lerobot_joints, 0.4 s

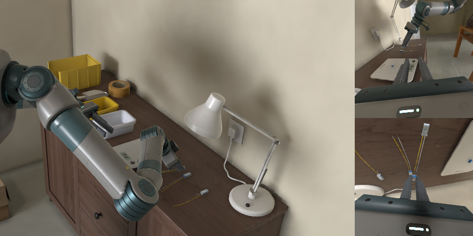R joints -45 48 33 125 28 -63 72, 373 -650 60, 52 -36 -78, 78 57 26, 13. L joints 50 -7 -72 57 -57 61 -88, 468 -334 111, -49 -84 -23, -87 50 0, 30. Torso joints 771. Camera -1080 -758 1114, 86 8 -50, 14 -99 8
{"right_j1.pos": -44.5, "right_j2.pos": 48.3, "right_j3.pos": 33.0, "right_j4.pos": 124.5, "right_j5.pos": 27.9, "right_j6.pos": -63.0, "right_j7.pos": 72.3, "right_grip.pos": 10, "left_j1.pos": 50.0, "left_j2.pos": -6.5, "left_j3.pos": -71.7, "left_j4.pos": 57.2, "left_j5.pos": -57.2, "left_j6.pos": 60.6, "left_j7.pos": -88.3, "left_grip.pos": 23, "t1.pos": 771.3}

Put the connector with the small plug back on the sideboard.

{"right_j1.pos": -47.4, "right_j2.pos": 50.6, "right_j3.pos": 31.5, "right_j4.pos": 116.4, "right_j5.pos": 18.7, "right_j6.pos": -55.8, "right_j7.pos": 64.3, "right_grip.pos": 0, "left_j1.pos": 50.0, "left_j2.pos": -6.5, "left_j3.pos": -71.7, "left_j4.pos": 57.2, "left_j5.pos": -57.2, "left_j6.pos": 60.6, "left_j7.pos": -88.4, "left_grip.pos": 23, "t1.pos": 771.5}
